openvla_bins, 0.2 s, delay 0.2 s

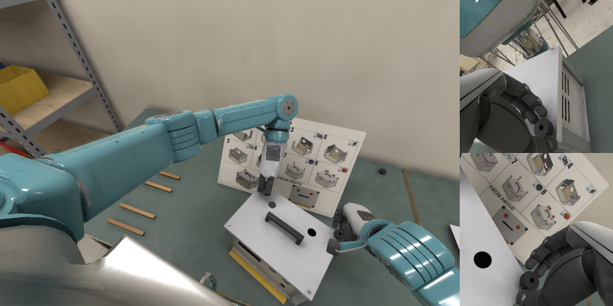R 271 198 504, 0 67 74, 31 -70 64, 27, tips 14 25 124, 24 67 126, 6 67 125. L 99 90 601, 0 67 74, 14 -73 67, 27, tips 16 -25 124, 24 -66 125, 7 -68 125. Base. Head 28 48. Camera 1514, 0 -67 -74

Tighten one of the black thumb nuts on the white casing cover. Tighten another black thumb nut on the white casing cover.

128 128 128 128 90 87 72 128 128 128 128 128 128 128 128 128 129 129 128 128 91 88 73 128 128 128 128 128 128 128 128 128 128 128 128 128 128
